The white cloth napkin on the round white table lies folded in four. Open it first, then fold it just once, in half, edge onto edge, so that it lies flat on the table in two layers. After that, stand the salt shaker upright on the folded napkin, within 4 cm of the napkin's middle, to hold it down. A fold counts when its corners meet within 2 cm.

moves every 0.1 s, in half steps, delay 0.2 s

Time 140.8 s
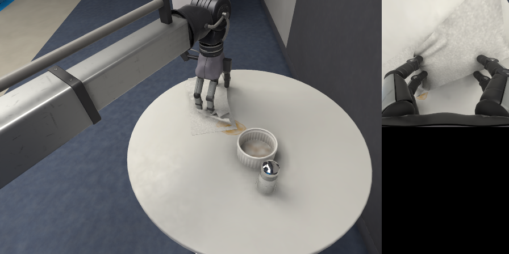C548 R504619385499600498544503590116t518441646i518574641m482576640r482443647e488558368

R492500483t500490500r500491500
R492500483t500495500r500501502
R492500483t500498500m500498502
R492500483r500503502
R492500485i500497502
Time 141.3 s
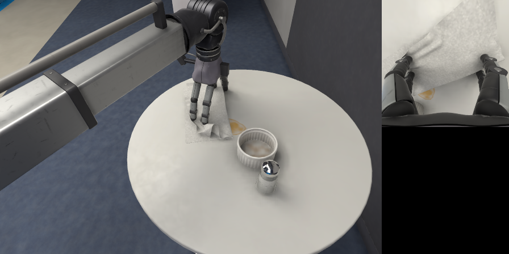C548 R502619381499600498544502590126t518427646i518576645m482575646r482425646e486558364

R495500490i500496502
hold
Ri500495502
Ri500495502
Ri500494502
R500490500e501490502
R500474500i500494502e501474502
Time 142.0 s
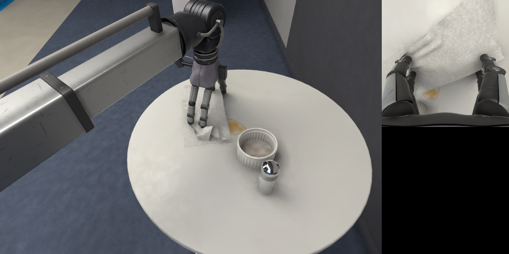C548 R500619379499600498544502590126t518426646i518576646m482575646r482426647e485558361

R500458500i500498501e501460502
R500454500i500502499e501456502
R502462501i500503499e501462502
R502478501i500503499e500478500
hold
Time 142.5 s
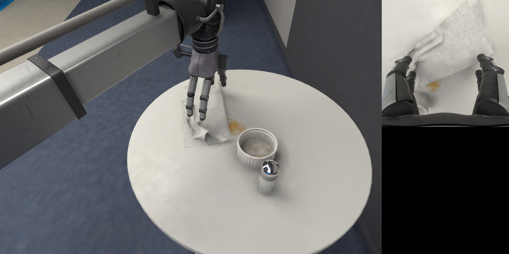C548 R501610379499600498544503590126t518426646i518572647m482574647r482426647e485549362

hold
R499502496500504500500t500501500m500499500r500501500
R496500478500520500500t500507500i500494500m500493500r500506500
R492500456501540498500t500512500i500488500m500488500r500512500
R489500445502550499500t500512500m500489500r500511500
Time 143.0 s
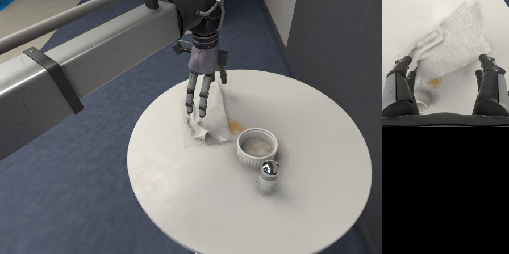C548 R500609377499600498550503587126t518428647i518573647m482572647r482428647e485548360

R489500445502550499500t500509500i500490499m500489499r500510499
R491500445501550498500t500506500i500489500m500489500r500510500
R491500445501548498500t500504500i500489500m500489500r500511500
R491500445501548498500t500504500i500488500m500488500r500511500
R490500449501546498500t500506500i500489500m500488500r500511500
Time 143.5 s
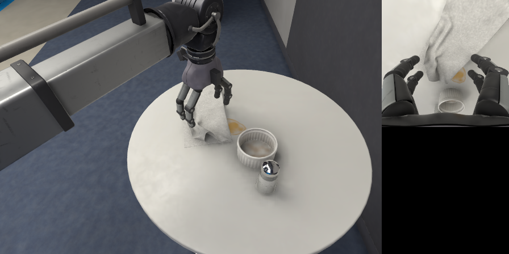C548 R498609362500600500583500555095t518443647i518554647m482554647r482445647e481548344

R495500469500528500500t500508500i500489500m500488500r500511500
R499500489500510500500t500509500i500488500m500488500r500511500
Rt500509500i500490500m500495500r500510500
Rt500509500i500495500m500495500r500505500
Rt500508500i500497500m500497500r500504500
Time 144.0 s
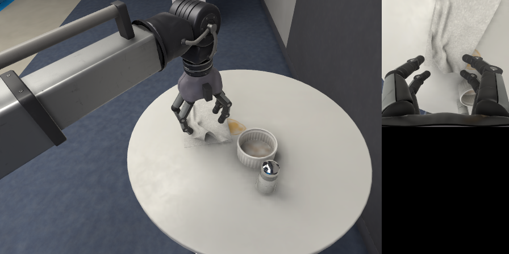C548 R497609355500600500594500535068t518454647i518538647m482537647r482461647e479548337

Rt500501500i500499500m500499500r500501500
Rt500503500i500492499m500492499r500509499
R500502500i500499500m500499500r500501500
R500510500t500505500e500510500
R500524500i500498500m500498500r500502500e500524500
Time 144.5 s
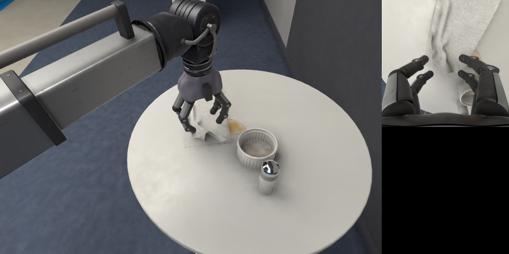C548 R497609355500600500594500535054t518462647i518532646m482532646r482468647e479548337

R500534500t500503500i500501500m500501500r500499500e500534500
R500534500r500499500e500534500
R500524500e500524500
hold
hold
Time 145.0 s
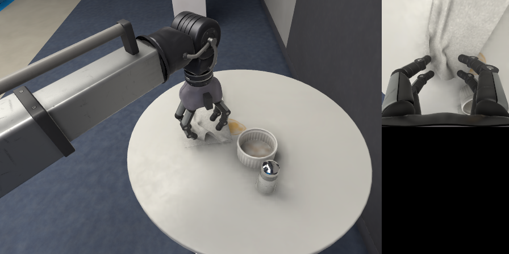C548 R497617355500600500594500535052t518465647i518533647m482533647r482466647e479555337

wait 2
Rt500503500i500498500m500498500r500503500
Rt500505500i500495500m500495500r500505500
Rt500505500r500505500
Rt500506500i500495500m500495500r500505500
Rt500506500i500495500m500495500r500506500
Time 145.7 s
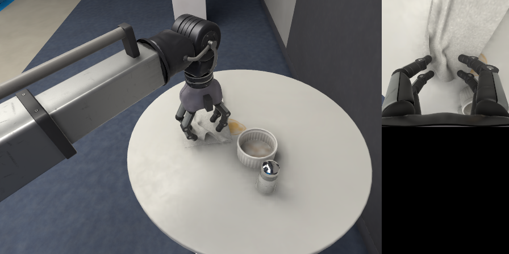C548 R497617355500600500594500535047t518469647i518531647m482531647r482469647e479555337

Rt500506500i500495500m500495500
Rt500506500i500495500m500495500r500505500
R502500499t500506500i500495500m500495500r500506500
Rt500506500i500495500m500495500
Rt500506500i500495500m500495500r500506500
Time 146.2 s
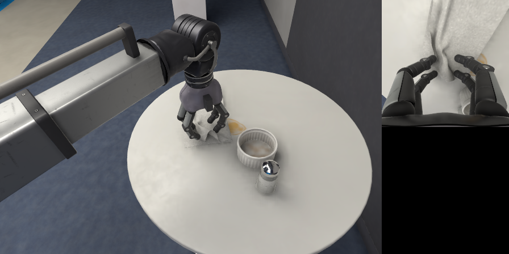C548 R497617355500600500594500535031t518478647i518524647m482524647r482476647e479555337

Rt500506500i500495500m500495500r500506500
Rt500506500i500495500m500495500r500506500
R502500501t500506500i500495500m500495500r500506500
Rt500506500i500495500m500495500r500506500
Rt500506500i500495500m500495500r500506500
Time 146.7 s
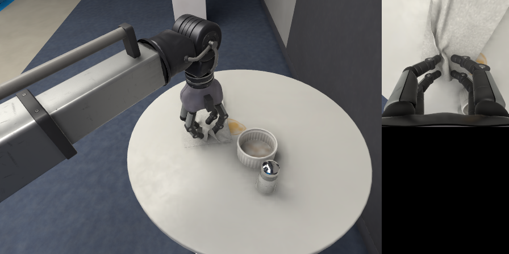C548 R497617355500600500594500535014t518487647i518517647m482517647r482484647e479555337

R501500498t500506500i500495500m500495500r500506500
Rt500506500i500495500m500495500r500506500
Rt500506500i500495500m500495500r500506500
Rt500505500i500495500m500495500r500506500
Ri500494500m500495500r500506500
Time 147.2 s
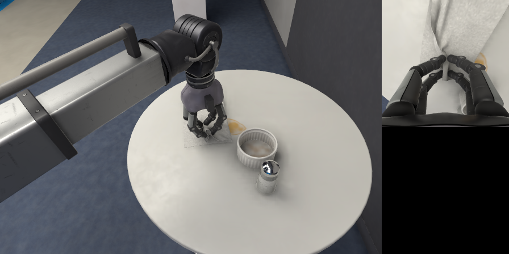C548 R497617355500600500594500535000t518496647i518511647m482510647r482493647e479555337

Ri500493499m500493499r500506499
Ri500491499m500492499
R500494500i500491498m500496498e500494500
R500482500t500507497i500490496m500491496r500511496e500482500
R500474500t500510495i500487493m500487494r500515493e500474500
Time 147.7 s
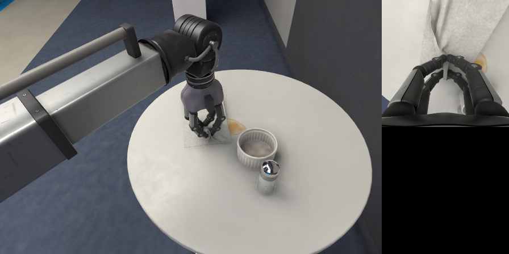C548 R497616355500600500594500535000t518496649i518508649m482509649r482494649e479555337

R500476500m500486494e500478500
hold
hold
hold
hold
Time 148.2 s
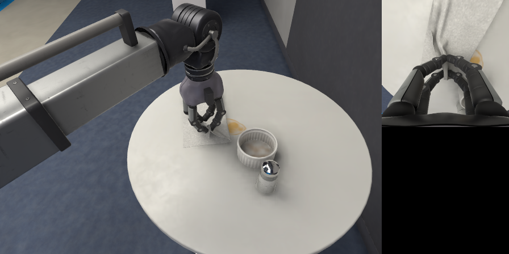C548 R497612355500600500594500535000t518497648i518508648m482510648r482495649e479551337

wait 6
R494500498
R488500497t500502497i500493496m500492495r500507495
R485500495t500487499i500508498m500507498r500491498
R485500494t500475500i500520499m500519499r500477499
R485500494t500479500i500523500m500522500r500474499
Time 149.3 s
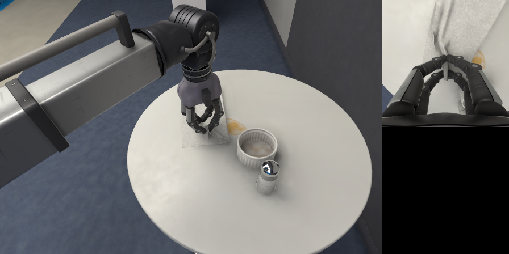C548 R495612354500600500594500535000t518495647i518508647m482510647r482494647e477551337

R487500494t500483500m500517500
R492500498t500492499r500491499
Rr500497500
Rm500501500
hold
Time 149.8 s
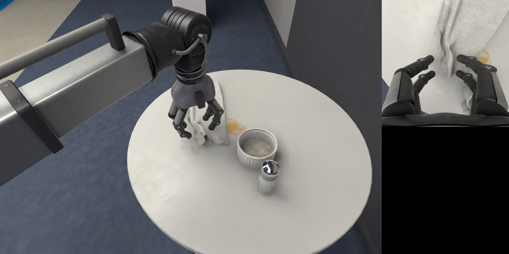C548 R493612353500600500594500535046t518469647i518531647m482531647r482469646e475551335

R502500499t500503500i500497500m500497500r500503500
R511500499499508502500t500505500i500495500m500495500r500505500
R523500499499516502500i500495500m500495500r500505500
R529500500499518502500t500505500i500495500m500495500r500505500
R527500500500516500500t500501500i500498500m500498500r500502500
R516500501500510500500t500505499i500492498m500493498r500507498
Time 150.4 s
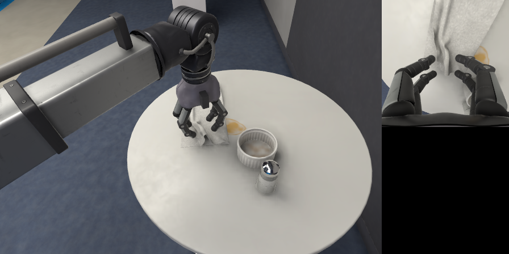C548 R497612353499600500596501527036t518474646i518526647m482526647r482474647e479551336

Rt500502500i500497500m500498500r500502500
Rt500504499i500494499m500495499r500505499
Rt500508498i500489497m500489497r500511497
Rt500499501i500501501m500501501r500499501
Rt500497501i500504501m500503501
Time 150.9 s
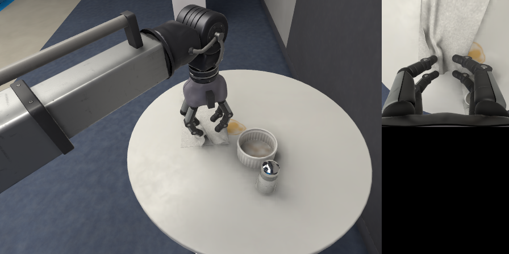C548 R499612353499600500597501522023t518480645i518519645m482520645r482481645e481551336

R500502500
R500504500
R500504500r500499500
R500504500
R500506500
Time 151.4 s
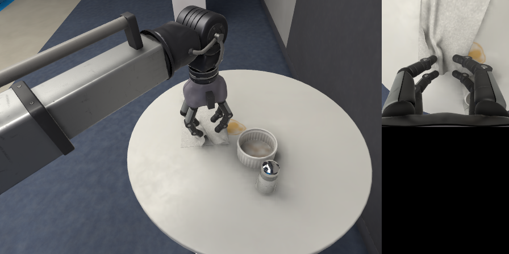C548 R499613353499600500597501522029t518477646i518522646m482522646r482477647e481551336

R500508500
R500508500
R500508500
R500508500
R500510500
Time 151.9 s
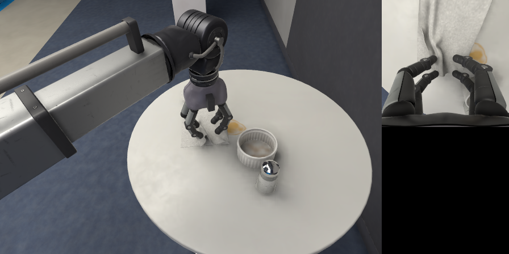C548 R499615353499600500597501522029t518477646i518522646m482522646r482477647e481553336

R500510500
R500510500
R500510500
R500510500
R500510500
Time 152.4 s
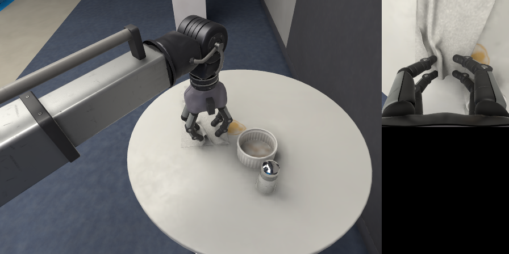C548 R499617353499600500597501522029t518477646i518522646m482522646r482477647e481556336

R500510500
R500510500
R500510500
R500500500e500498500
Ri500501501m500501501
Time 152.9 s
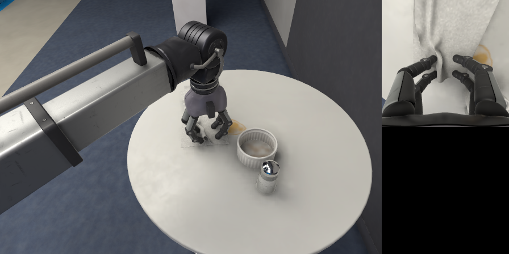C548 R499619353499600500597501522029t518478646i518522646m482522646r482478646e481558336

Rr500499501
Ri500502501m500502501r500499501
Rm500501501
hold
R500500500t500496500i500506501m500506501r500494501
R494500498t500491500i500513501m500513501r500487500
R488500499t500486500i500521500m500521500r500479500
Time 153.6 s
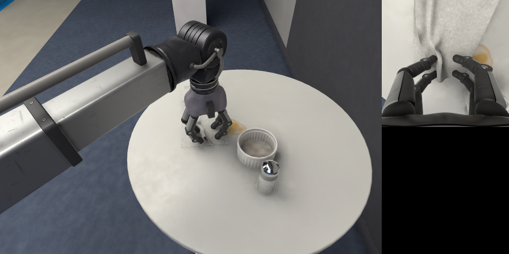C548 R499619353499600500597501522030t518476646i518523646m482522646r482477646e481558336

R484500497t500483500i500527499m500528499r500473499
R484500497t500482500i500531497m500532497r500470497
R484500497t500486500i500529496m500530496r500473496
R484500497i500515498m500519497r500491499
R485500495i500497501m500498501r500504501
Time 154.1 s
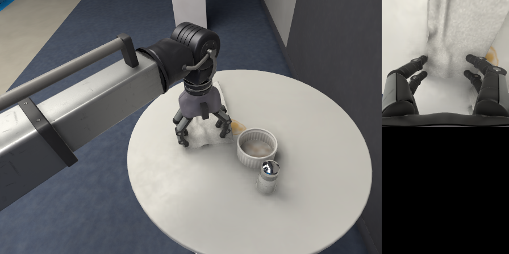C548 R495619352499600500597501522089t518453647i518557645m482557645r482443645e477558335

R487500496i500489503m500488503r500510503
R492500498i500489502m500487503r500508502
hold
hold
Rm500498500
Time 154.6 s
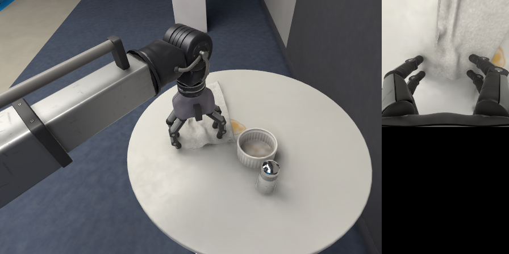C548 R492619351499600500597501523086t518449647i518552646m482553646r482448647e475558334

R500498500m500497500
R500488500e500488500
R500474500e500474500
R500462500m500500501e500462500
R500460500m500501500e500462500
R500472500e500472500
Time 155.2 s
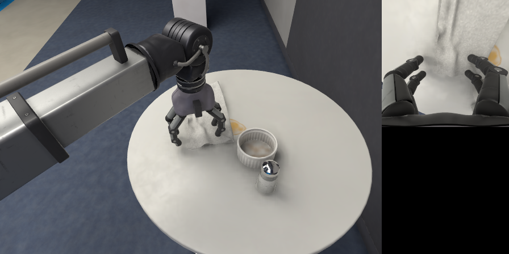C548 R492614351499600500597501522086t518449647i518552646m482550647r482449647e475553334

R500488500
hold
hold
hold
R489498536500474500500t500501500i500498500m500499500r500501500
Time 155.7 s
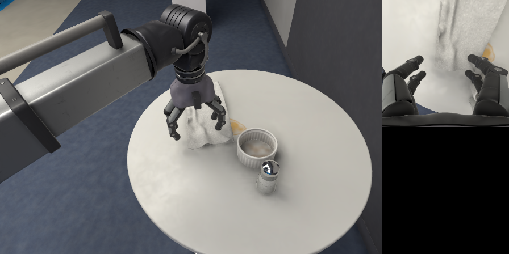C548 R492611351499600500597501522086t518449647i518552646m482551647r482449647e475549334

R478498575502448501500t500506500i500492500m500493500r500507500
R473500590502438501500t500512500i500487500m500488500r500512500
R474500586500440500500i500487500m500488500r500512500
R473500586500440500500t500507500i500487500m500488500r500512500
R472500588502440501500t500503500i500488500m500488500r500512500
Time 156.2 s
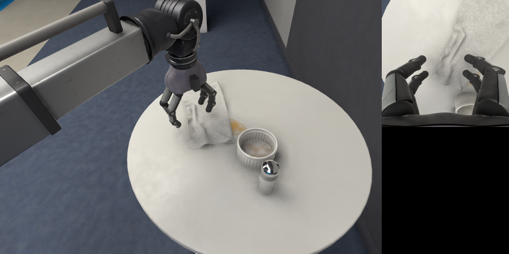C548 R487610368499600500580501560065t518459647i518541646m482542647r482458647e471549350

R474500586502440501500t500507500i500488500m500488500r500512500
R473500590502438501500t500512500i500488500m500488500r500512500
R474500588502438501500t500512500i500494500m500490500r500511500
R476500582502442501500t500512500i500496500m500495500r500505500
R486500548502466501500t500505500i500497500m500496500r500504500
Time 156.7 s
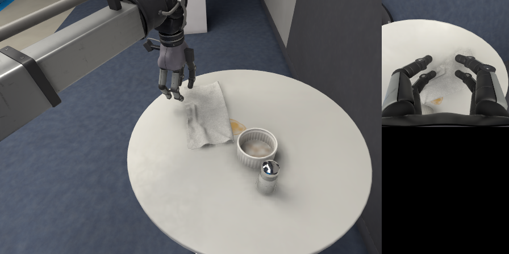C548 R479610393499600500533500594037t518472647i518524646m482525647r482475647e466549372

R495500515t500501500i500499500
Rt500504499i500493499m500491498r500509498
R500500500500500500500t500502500i500499500m500499500r500501500
Rt500503499i500497499m500497499r500503499
R501502498t500499501i500501501m500503501r500497501
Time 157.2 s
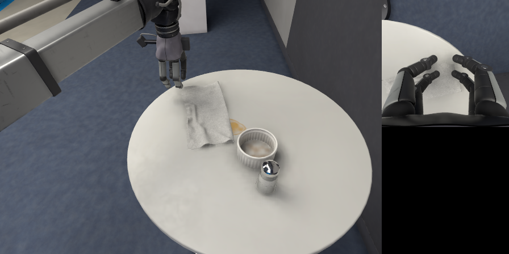C548 R477610399498600500518500598024t518479646i518520646m482518646r482482646e464549378

R501510498i500501501e501510498
R500524500e500524500
R500532500e500532500
R500530500m500501500r500499500e500528500
R500514500
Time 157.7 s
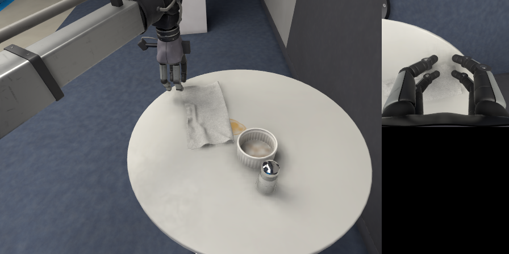C548 R477615399498600500518500598027t518478647i518521647m482520647r482480647e464553378

hold
hold
R504500501
R506500500
hold
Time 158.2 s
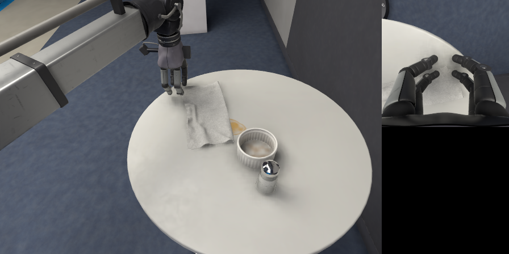C548 R478616399498600500518500598027t518478647i518521647m482521647r482479647e465555378

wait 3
R500502500
R500504500
R500506500
R500506500
R500506500
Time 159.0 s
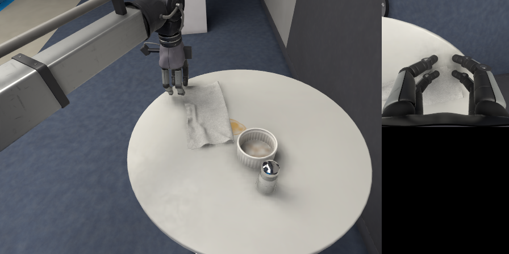C548 R478617399498600500518500598027t518478647i518521647m482521647r482479647e465556378

R500508500
R500510500
R500510500
R500510500
R499500502e500498500
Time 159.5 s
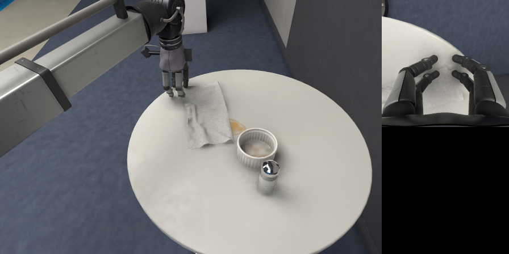C548 R478619399498600500518500598027t518478647i518521647m482521647r482479646e465558378

R501498502
Rr500498501
Rt500500499
hold
hold
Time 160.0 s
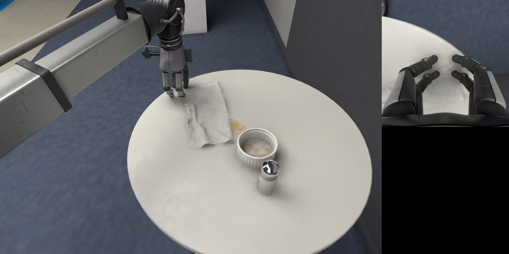C548 R478619399499600500518500598027t518478646i518521647m482521646r482479646e465558378

Rm500501501
R500500500r500498501
hold
Rm500502501
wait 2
R502502507t500503501i500496500m500496500r500503501
R502502513t500504500i500495500m500495500r500504500
Rt500504500i500495500m500495500r500505500
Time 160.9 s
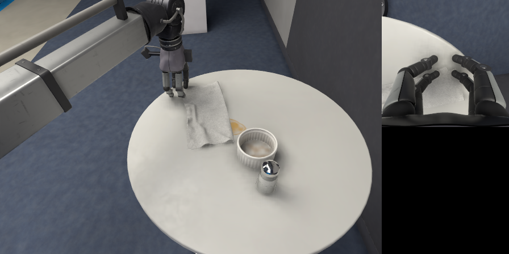C548 R478619399499600500518500598027t518478646i518521647m482520647r482479646e465558378

R500500506i500499500m500500501r500502500
Rt500504499i500494498m500495499r500505499
Rt500501500i500498500m500499500r500501500
Rt500502500i500495499m500496499r500504499
Rt500507497i500490496m500490496r500510496
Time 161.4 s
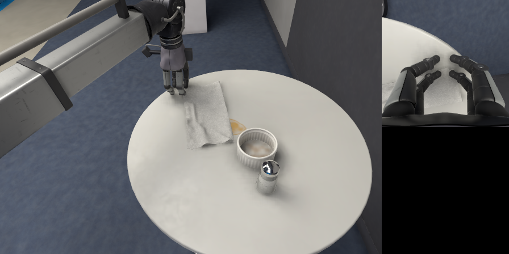C548 R478619400499600500519500598015t518484646i518515646m482514646r482485646e465558380

Rt500501500i500499500m500499500r500501500
R500492500t500504499i500494498m500495498r500505499e500492500
R500478500t500497502i500506503m500507503r500495503e500478500
R500462500m500506502e500464500
R500450500i500506502e500456500
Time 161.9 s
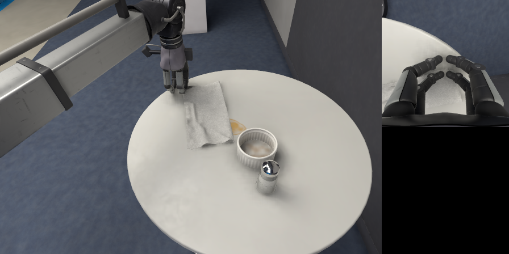C548 R478618401498600500518500598005t518488645i518509645m482508644r482490645e466556380

R500442500e500456500
R500442500e500456500
R500444500e500456500
R500442500e500456500
R500442500e500456500
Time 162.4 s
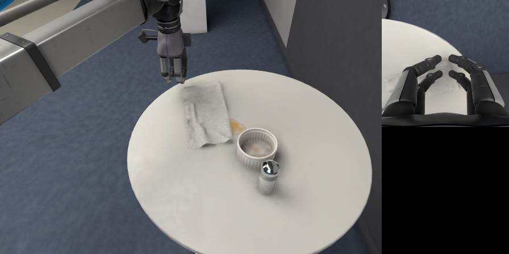C548 R478606400498600500518500598013t518486646i518514647m482514646r482486647e466543380

R500442500e500456500
R500448500e500456500
R500458500e500458500
R500476500e500476500
hold
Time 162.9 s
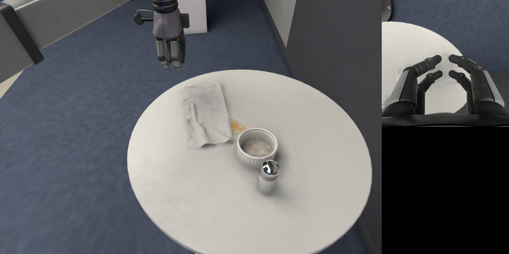C548 R478593400498600500518500598013t518486646i518514647m482514646r482486647e466531380

hold
R522502463500516500500t500496500i500504500m500504500r500496500
R543500425500532500500t500490500i500510500m500510500r500490500
R552500409500538500500t500486500i500515500m500515500r500485500
R549500412500540500500t500483500i500518500m500518500r500482500
